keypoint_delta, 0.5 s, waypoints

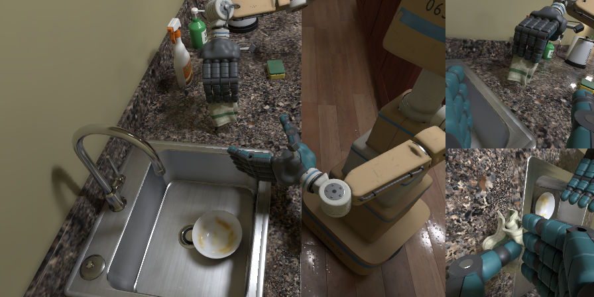R -52 645 771, -2 78 -62, -4 -62 -78, 0, tips 0 -11 176, 43 14 183, 14 14 183, -14 14 183, -43 14 183. L 65 659 569, -57 11 81, 78 -23 58, 156, tips 0 97 180, 43 -93 183, 14 -93 183, -14 -93 183, -43 -93 183. Camera 1650, -6 77 64, 100 8 0

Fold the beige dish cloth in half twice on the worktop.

R502516503499477470499473474t500511496i500494498m500494498r500494498l500494498 L500500500
